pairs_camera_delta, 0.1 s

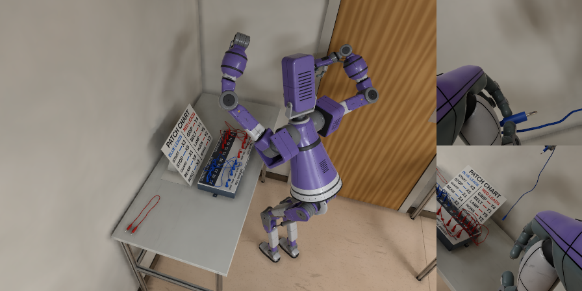R 571 -411 1905, -26 69 67, -96 -16 -21, 10, tips 18 29 107, 17 65 108, 7 44 74, -10 40 66. L 84 -535 1731, -56 -1 83, -73 49 -48, 1, tips 18 -35 106, 20 -56 108, 7 -45 63, -11 -43 56. Base. Camera 1466, -1 -71 -70

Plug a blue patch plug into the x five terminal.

R: position x=+0 y=+1 z=-2 rotation rx=+0.1 ry=+0.0 rz=+0.0 grip=+1 thumb thumb_x=-1 thumb_y=+0 thumb_z=+0 index index_x=+0 index_y=-1 index_z=+0 middle middle_x=-1 middle_y=+0 middle_z=+0 ring ring_x=+0 ring_y=+0 ring_z=-1 | L: position x=+0 y=+1 z=-1 rotation rx=+0.1 ry=+0.0 rz=+0.0 grip=-1 thumb thumb_x=+2 thumb_y=-8 thumb_z=-3 index index_x=+1 index_y=+8 index_z=-5 middle middle_x=+0 middle_y=+0 middle_z=+0 ring ring_x=+0 ring_y=+0 ring_z=+0 | base forward=-31 left=+26 turn_left=+1.5
